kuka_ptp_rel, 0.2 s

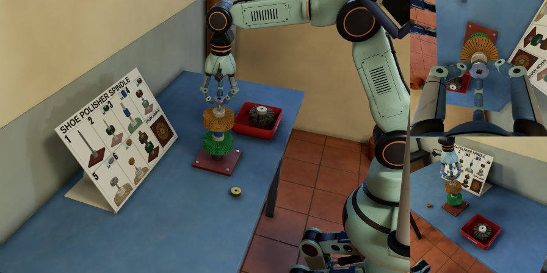R joints -9 11 80 -2 78 17, 479 74 250, 0 0 -100, 99 -13 0, 33, tips 0 -23 146, 22 12 146, -22 13 146. Torso joints 155. Camera 56 994 815, 37 -73 -58, -89 -46 0

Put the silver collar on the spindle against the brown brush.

PTP_REL {A1 0.02, A2 0.13, A3 1.11, A4 -0.01, A5 -1.25, A6 0.02}
GRIP(18.8)
